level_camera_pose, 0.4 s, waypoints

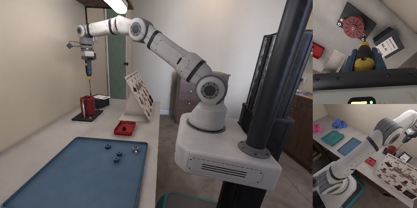R -404 117 901, 0 100 1, -60 0 80, 31. Base. Camera 1164, 2 31 95, 100 -6 0
R399529475500600501440500580031 B500500500

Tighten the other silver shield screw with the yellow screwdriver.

R399531475501600501440500580022
